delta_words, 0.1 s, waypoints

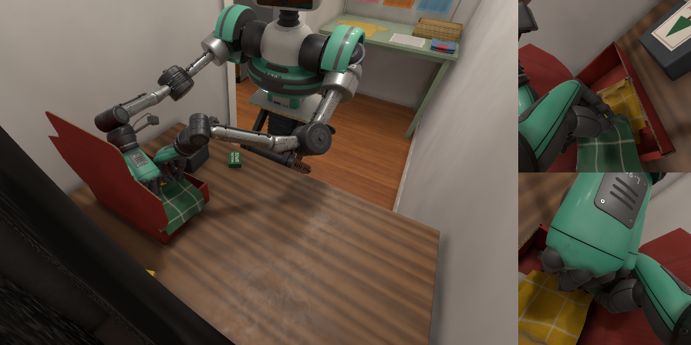R -283 568 479, -9 99 -11, 78 0 -63, 0, tips 16 36 125, 21 51 126, 5 49 125, -13 47 121, -28 49 109. L -235 568 552, -6 99 -13, 92 0 -38, 0, tips 14 -38 125, 22 -52 126, 4 -51 126, -13 -49 123, -27 -49 109. Base. Camera 694, 3 70 71, 100 -4 0

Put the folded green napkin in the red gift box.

R left 19 down 22 away 14 tipaway 0t500513496i499492497m500497498r500501500l500500500 L left 19 down 22 away 12 tipaway 0t502486495i499507498m500505498r501502499l500499500 B500500500
